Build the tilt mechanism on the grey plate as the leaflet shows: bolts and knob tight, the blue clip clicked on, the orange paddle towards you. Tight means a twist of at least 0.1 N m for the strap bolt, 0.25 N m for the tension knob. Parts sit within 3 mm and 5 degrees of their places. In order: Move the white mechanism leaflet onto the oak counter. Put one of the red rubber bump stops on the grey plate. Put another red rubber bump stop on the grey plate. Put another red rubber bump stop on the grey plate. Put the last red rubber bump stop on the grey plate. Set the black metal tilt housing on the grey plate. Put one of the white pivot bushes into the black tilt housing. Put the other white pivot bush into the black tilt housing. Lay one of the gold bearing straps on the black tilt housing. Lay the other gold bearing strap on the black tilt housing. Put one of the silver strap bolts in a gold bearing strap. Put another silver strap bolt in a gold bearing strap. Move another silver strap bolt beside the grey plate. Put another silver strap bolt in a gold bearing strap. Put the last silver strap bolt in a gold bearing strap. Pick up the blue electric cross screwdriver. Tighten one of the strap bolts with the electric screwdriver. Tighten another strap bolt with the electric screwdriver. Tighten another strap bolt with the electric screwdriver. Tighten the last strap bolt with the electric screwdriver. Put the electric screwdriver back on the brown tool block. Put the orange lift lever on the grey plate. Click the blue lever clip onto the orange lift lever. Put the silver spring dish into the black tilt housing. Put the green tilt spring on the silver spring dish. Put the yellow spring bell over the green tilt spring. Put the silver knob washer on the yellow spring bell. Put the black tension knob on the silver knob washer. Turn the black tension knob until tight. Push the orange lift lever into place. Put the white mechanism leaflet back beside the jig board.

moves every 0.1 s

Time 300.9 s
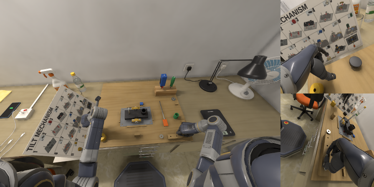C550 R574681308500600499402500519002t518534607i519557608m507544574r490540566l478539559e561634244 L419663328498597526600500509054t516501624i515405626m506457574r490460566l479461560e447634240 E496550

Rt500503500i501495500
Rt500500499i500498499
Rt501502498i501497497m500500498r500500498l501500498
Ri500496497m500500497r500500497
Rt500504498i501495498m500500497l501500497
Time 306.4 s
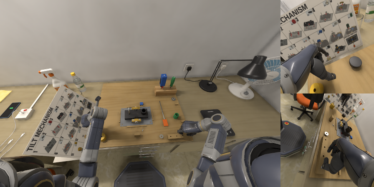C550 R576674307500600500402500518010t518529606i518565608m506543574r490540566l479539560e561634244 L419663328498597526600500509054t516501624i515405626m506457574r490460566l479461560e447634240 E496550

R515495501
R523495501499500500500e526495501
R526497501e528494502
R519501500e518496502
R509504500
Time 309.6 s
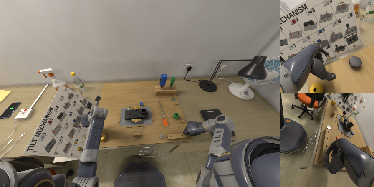C550 R585679309500600500402500518000t518535606i519555608m506544568r491540560l479540554e570632245 L419663328498597526600500509054t516501624i515405626m506457574r490460566l479461560e447634240 E496550

R486480507m500500499l500501499
R473481514r499501500l500501500
R462485522m500500501l500500501
R456488526
R454489527
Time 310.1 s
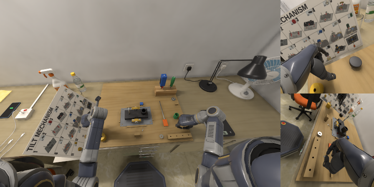C550 R569670318500600500402500518000t518535606i519555608m506544567r490541560l479541554e570632248 L419663328498597526600500509054t516501624i515405626m506457574r490460566l479461560e447634240 E496550

R454488527e509498512
R454488526t500503499i500497499e512496515
R454489526e512495520
R454489527i501496498m500500499r500501499e512493525
R454489528t501504498m500501498l500500499
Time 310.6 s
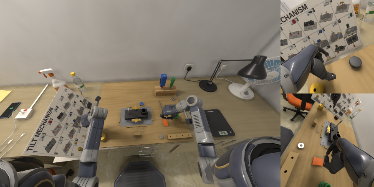C550 R544664333501600499402501518000t517535607i519555608m506544567r490541560l479541554e576630259 L419663328498597526600500509054t516501624i515405626m506457574r490460566l479461560e447634240 E496550

R454489528r500501498
R454489527l500501498
R454488527m500500499
R454488528
R455490527
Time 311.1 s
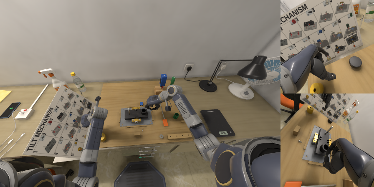C550 R519658348501600499402501518000t518535607i519555608m506545565r490542558l478542552e576623279 L419663327498597526600500509054t516501624i515405626m506457574r490460566l479461560e447634240 E496550

R458499525
R462510523
R469524520
R476534516
R485530510
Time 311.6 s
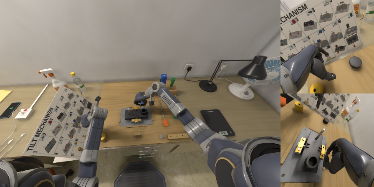C550 R500666359500600499402501518000t518535607i519555608m506544565r490542558l478542552e566617293 L419664327498597526600500509054t516501624i515405626m506457574r490460566l479461560e447634240 E496550

R493520505
R498510502
Ri500497499
Rt500503498i500498499m500500501r500500501l501499501
Rm500500502r500500502l501499502
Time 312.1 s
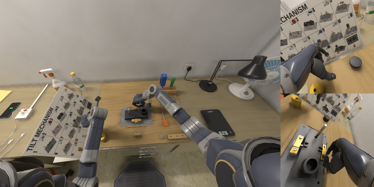C550 R497672361500600500402500518000t518535606i519555608m506544565r490542558l478541552e564617294 L419663327498597526600500509054t516501624i515405626m506457574r490460566l479461560e447634240 E496550

R501500499501500500500
R500502499m500500502
R500505499
R500505499
R500504499
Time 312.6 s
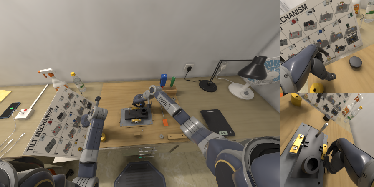C550 R497674361500600501402500518000t518535606i519555608m506544567r490542560l479541554e564617294 L419664327498597526600500509054t516501624i515405626m506457574r490460566l479461560e447634240 E496550

hold
hold
hold
R501502499e502498503
R501505499
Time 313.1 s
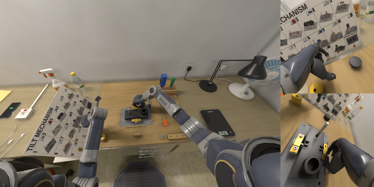C550 R497675361500600501402500518000t518535606i519555608m506544567r490542560l479541554e564617294 L419663327498597526600500509054t516501624i515405626m506457574r490460566l479461560e447634240 E496550

hold
hold
hold
Rt500501500i500498499
Rt500500501i500499500
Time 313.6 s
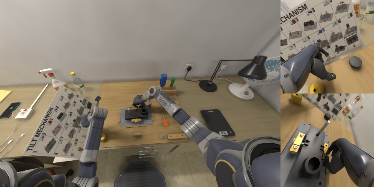C550 R498676361500600501402500518000t518535606i519556608m506544567r490542560l479541554e564617294 L419663327498597526600500509054t516501624i515405626m506457574r490460566l479461560e447634240 E496550

Rt500498500i500502500
Rt500497500i500503500
Rt500494500i499508500m500500501r500500501l500500501
Rt500495501i499508500m500499503r500499503l500499502
Rt500497500m500499505r500498503l500498503
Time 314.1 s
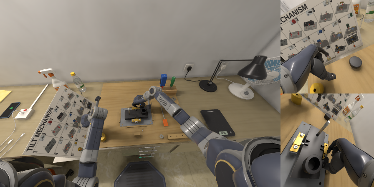C550 R498676361500600501402500518009t518530606i518563608m506544569r490542561l478540555e564617294 L419663327498597526600500509054t516501624i515405626m506457574r490460566l479461560e447634240 E496550

Rm500500505r500498503l501498503
Rr500499503
R500499499i500500499l500500502
R500495499m500500501r500500502
R500490499500501500500
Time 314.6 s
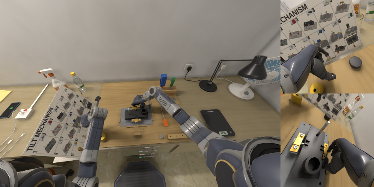C550 R497675361500600501402500518010t518529606i518565608m506544574r490540565l478538559e564617294 L419663327498597526600500509054t516501624i515405626m506457574r490460566l479461560e447634240 E496550

R500479499501503499500
R500466498503505499500
R501464493505507499500
R503474484505508498500
R505490472505509498500
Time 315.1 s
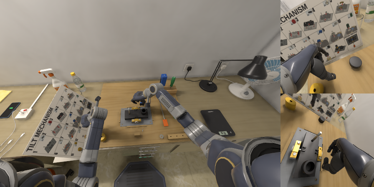C550 R498661358503600507404501528010t518529606i518565607m506544574r490540566l478539559e568619289 L419663327498597526600500509054t516501624i515405626m506457574r490460566l479461560e447634240 E496550

R506507461505510498500
R507518455505510498500
R507521453506509497500
R506520455505508497500e478519429
R505517461504508497500
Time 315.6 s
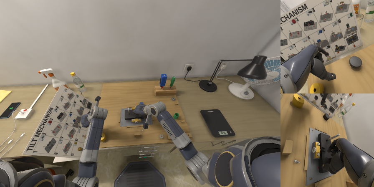C550 R502669336508598516411500545010t518529606i518565607m506544574r490540566l478539559e563633256 L419663327498597526600500509054t516501624i515405626m506457574r490460566l479461560e447634240 E496550

R504515466504507498500
R504517466504507498500e447492430
R505521464504507497500e455483436
R506521470503505497500
R505516483
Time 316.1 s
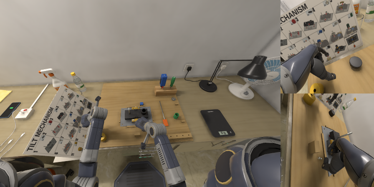C550 R505678319514597522418499557010t518529606i518565607m506544574r490540566l478539559e540628222 L419663328498597526600500509054t516501624i515405626m506457574r490460566l479461560e447634241 E496550

R503509494500501499500
hold
hold
hold
R500502499500494499500
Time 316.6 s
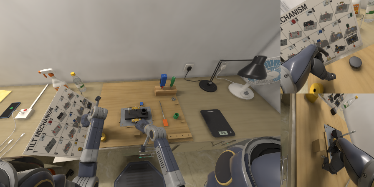C550 R505680318515597521418500557010t518529606i518565607m506544574r490540566l478539559e539627219 L419663328498597526600500509054t516501624i515405626m506457574r490460566l479461560e447634240 E496550

R501504500500488498500
R502506501499484498500
R501507502499483498500
R501508502499486498500
R502509501499491499500
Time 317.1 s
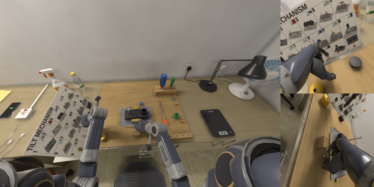C550 R505684319513596524406504534010t518529606i518565607m506544574r490540566l478539559e546631227 L419663328498597526600500509054t516501624i515405626m506457574r490460566l479461560e447634240 E496550

R501509500
R500507500500499500500
R500504500
hold
R501500499
Ri500500501
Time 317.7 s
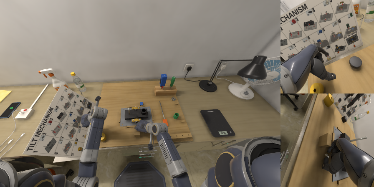C550 R506687319512596524405504530010t518529606i518565607m506544574r490540566l478539559e547632229 L419663328498597526600500509054t516501624i515405626m506457574r490460566l479461560e447634240 E496550

hold
R500500498501500503500
R501501498502499505500
R501501498502499506500
R500500498502500506500
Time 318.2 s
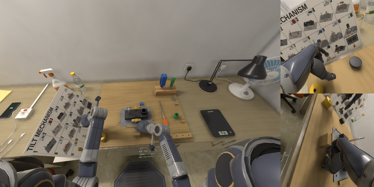C550 R506687319505596526405497530010t518529606i518565608m506544574r490540566l478539559e545631227 L419663328498597526600500509054t516501624i515405626m506457574r490460566l479461560e447634240 E496550

hold
hold
hold
Rt500505500i500495500
hold
Ri501495500
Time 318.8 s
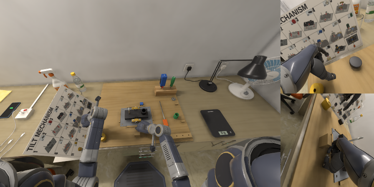C550 R505687319503596527405495530005t517533606i518561608m506544574r490540566l478539559e545631226 L419663328498597526600500509054t516501624i515405626m506457574r490460566l479461560e447634241 E496550

Ri501495500
Rt500501500i501495500
Rt500501500i500495500
Rt500503500i500497500
Rt500500499i500498499
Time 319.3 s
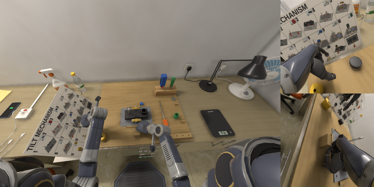C550 R505687319503596527405495530000t517535607i518557608m507544574r490540566l478539559e545631226 L419663328498597526600500509054t516501624i515405626m506457574r490460566l479461560e447634241 E496550

Rt501502498i501497497m500500497r500501498l501501498
Rr500500497
R501499500t500503499i500497499m500500497r500500497l501501497
R501496500t500502500i500498501m500500497r500500497
R501494499m500500497l500500498
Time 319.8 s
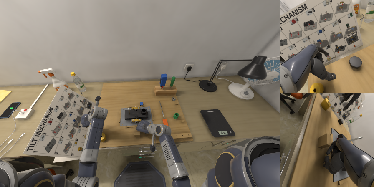C550 R506686319503596527405495530000t518535606i519556608m507544570r490540562l479540556e545631226 L419663328498597526600500509054t516501624i515405626m506457574r490460566l479461560e447634241 E496550

R500494499i500498499r500501498
R500493499t500503499i500497499
R500494500
hold
hold
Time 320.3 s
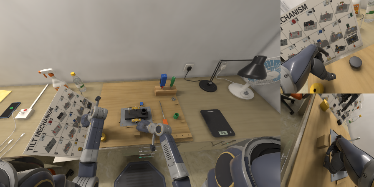C550 R505684319503596527405495530000t517535606i519555608m507544568r490541561l479540555e545631226 L419663328498597526600500509054t516501624i515405626m506457574r490460566l479461560e447634240 E496550

hold
R497495499498498501500
R494489500495496501500
R491481501491494502500
R488476501488492502500
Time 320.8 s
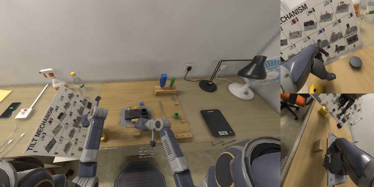C550 R502678319499598517403495524000t517535606i519555608m507544568r490541561l479540555e549632232 L419663328498597526600500509054t516501624i515405626m506457574r490460566l479461560e447634241 E496550

R485475502487491502500l500501500
R484479501487490502500i501497498m500500499r500501499l500501499
R482489500486490502500t501505498i501496498m500500498
R478500500486490501500r500501498l500500498
R476510501486490500500m500501498e514489555
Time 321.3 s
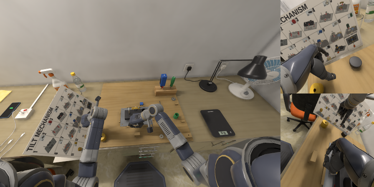C550 R491672319497600491400498506000t518535606i519555609m507544566r490542559l478541553e561633259 L419663328498597526600500509054t516501624i515405626m506457574r490460566l479461560e447634240 E496550

R475515502487491500500r499500498l500501499
R476517502488492501500
R478516501489492501500
R484514501492495501500
R491512500496498501500
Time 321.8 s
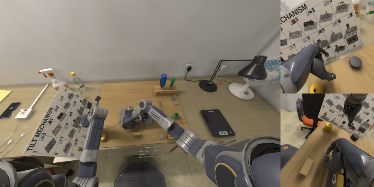C550 R481681319500596471400498493000t518535606i519555609m507545565r489542558l478541553e559626282 L419663327498597526600500509054t516501624i515405626m506457574r490460566l479461560e447634240 E496550

R497509499
R500506498
hold
R501501499
hold
hold
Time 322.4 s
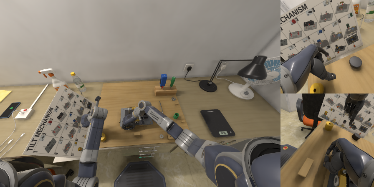C550 R480683319499596471400497493000t518535606i519555609m507545565r489542558l478541553e557625282 L419663327498597526600500509054t516501624i515405626m506457574r490460566l479461560e447634240 E496550

R500501500500499500500
R500502502
R501501503
R501500502
R500499501502500500500
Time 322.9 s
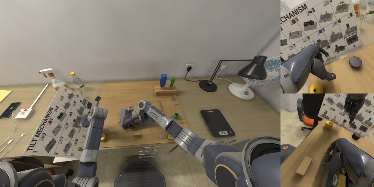C550 R480684320500596471400497492000t518535606i519555609m507545565r489542558l478541553e557625284 L419663327498597526600500509054t516501624i515405626m506457574r490460566l479461560e447634240 E496550

R500498501505500500500
R500498500506500499500
R500499500506500500500
R501499500507500500500
R501498501507500500500
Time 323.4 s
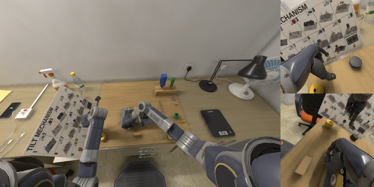C550 R480684321500598483400499492000t518535606i519555609m507545565r489542558l478541553e558626281 L419663327498597526600500509054t516501624i515405626m506457574r490460566l479461560e447634240 E496550

R500498501507500500500
R500499500507500500500
R500499500506500500500
R500498500505500500500
R500498500503500500500
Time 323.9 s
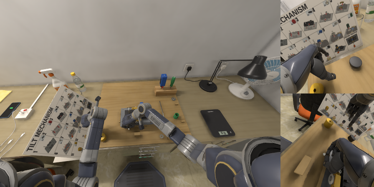C550 R480683322500600493400500492000t518538605i519553607m507545565r489542558l478541553e559628277 L419663327498597526600500509054t516501624i515405626m506457574r490460566l479461560e447634240 E496550

Ri501496498m500500499r500501499l501500499
Ri500497499
Rt500502500
hold
hold
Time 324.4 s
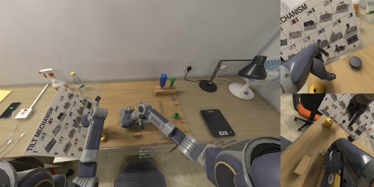C550 R480683322500600493400500492000t518539605i519551607m507545564r490543557l479541552e559628276 L419663327498597526600500509054t516501624i515405626m506457574r490460566l479461560e447634240 E496550

Rt500503499i501497499
hold
hold
Ri500497498 Li500499500
Rt500503499 Lt500504500i500496500
